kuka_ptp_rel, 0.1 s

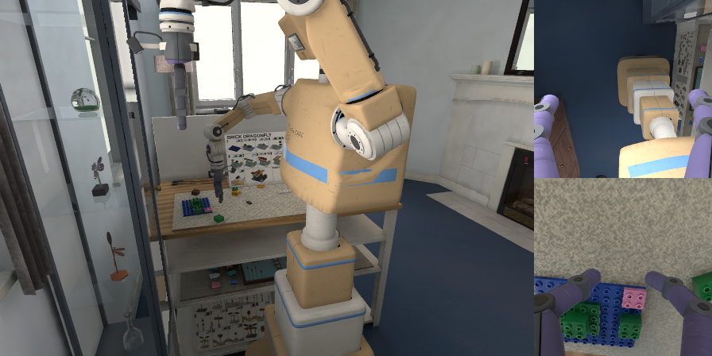R joints 66 72 -95 96 -63 -11 13, 295 -489 64, 0 -1 -100, -14 99 -1, 44, tips 0 -30 146, 0 30 147. L joints 155 -5 -145 66 -80 78 -137, 396 182 546, 4 0 -100, 0 -100 0, 126, tips 0 75 146, 0 -74 147. Torso joints 582. Base. Camera 376 804 641, -22 -91 -35, -97 23 -1

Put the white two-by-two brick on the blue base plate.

R: PTP_REL {A1 -1.10, A2 1.76, A3 -0.15, A4 4.43, A5 0.55, A6 -1.96, A7 1.61}
R: GRIP(44.5)
